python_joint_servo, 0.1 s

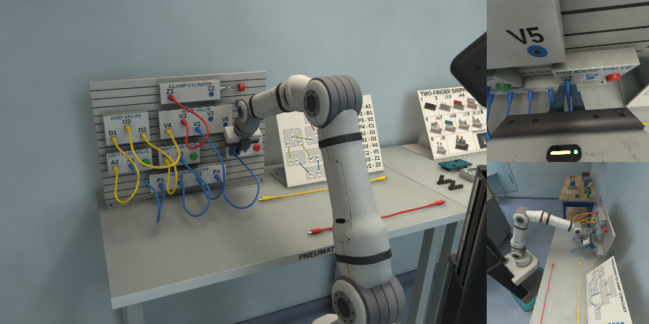R joints 51 19 92 -4 30 6, 472 -520 153, 37 -51 -78, -81 -58 0, 13. Torso joints 340. Base. Camera 149 679 606, 22 -90 -37, -97 -24 0
arm.servo_j([0.889, 0.333, 1.610, -0.067, 0.524, 0.105])
arm.gripper.move(0.013)
torso.move(0.340)
base.move(0.000, 0.000, 0.000)

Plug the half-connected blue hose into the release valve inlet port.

arm.servo_j([0.891, 0.352, 1.586, -0.067, 0.524, 0.103])
arm.gripper.move(0.000)
